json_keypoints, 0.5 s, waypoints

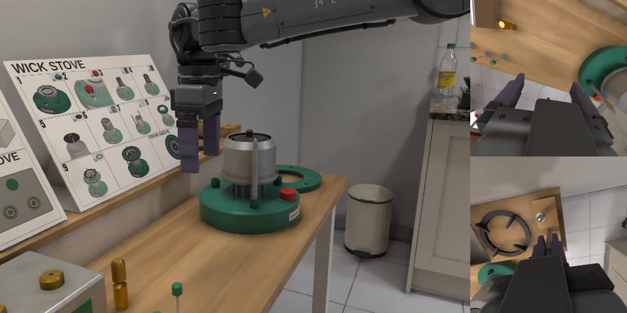R 583 -277 220, 14 1 -99, 7 -100 0, 15. L 242 290 212, 0 0 -100, 24 -97 0, 94. Base. Camera -135 834 400, 48 -83 -27, -87 -50 0
{"right": {"points": [565.8, -278.0, 338.8, 581.6, -259.7, 220.0, 584.0, -294.4, 220.1]}, "left": {"points": [241.9, 290.2, 332.1, 255.8, 234.9, 212.1, 228.0, 345.5, 212.1]}, "base": [0.0, 0.0, 0.000]}

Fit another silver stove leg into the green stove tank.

{"right": {"points": [565.6, -279.0, 354.1, 582.0, -267.2, 235.3, 583.2, -287.2, 235.2]}, "left": {"points": [241.7, 290.5, 332.1, 255.8, 234.9, 212.3, 228.0, 345.5, 211.9]}}
